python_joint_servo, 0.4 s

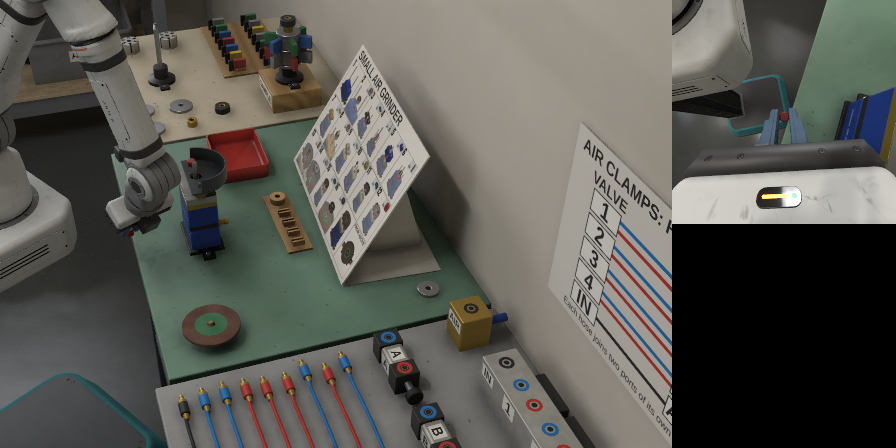R joints 68 27 136 21 50 10, 209 -210 76, 8 56 -83, 99 -12 1, 14. Torso joints 544. Base. Camera -528 -1378 1128, 59 52 -62, 67 -74 1
arm.servo_j([1.195, 0.471, 2.376, 0.370, 0.865, 0.175])
arm.gripper.move(0.014)
torso.move(0.544)
base.move(0.000, 0.000, 0.000)

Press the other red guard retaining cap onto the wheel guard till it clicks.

arm.servo_j([1.051, 0.411, 2.393, 0.035, 0.941, 0.014])
arm.gripper.move(0.000)
